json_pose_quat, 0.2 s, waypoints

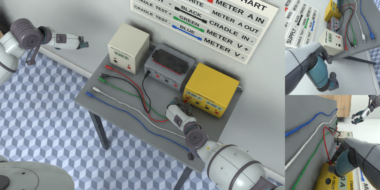R 700 -118 50, 83 3 -56, -1 100 5, 0, tips 22 45 153, 24 72 155, 9 55 84. L 678 395 140, 43 24 -87, -49 87 0, 19, tips 24 -30 133, 26 -85 135, 9 -54 93. Base. Camera 156 -221 1290, 36 20 -91, 49 -87 0
{"right": {"position": [0.700, -0.118, 0.050], "rotation": [0.467, 0.007, 0.884, 0.023], "gripper": 0.000, "thumb": [0.022, 0.045, 0.153], "index": [0.024, 0.072, 0.155], "middle": [0.009, 0.055, 0.084]}, "left": {"position": [0.678, 0.395, 0.140], "rotation": [0.247, -0.245, 0.935, 0.066], "gripper": 0.019, "thumb": [0.024, -0.030, 0.133], "index": [0.026, -0.085, 0.135], "middle": [0.009, -0.054, 0.093]}, "base": [0.000, 0.000, 0.000]}

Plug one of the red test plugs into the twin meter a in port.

{"right": {"position": [0.703, -0.117, 0.050], "thumb": [0.022, 0.049, 0.152], "index": [0.025, 0.068, 0.154]}}
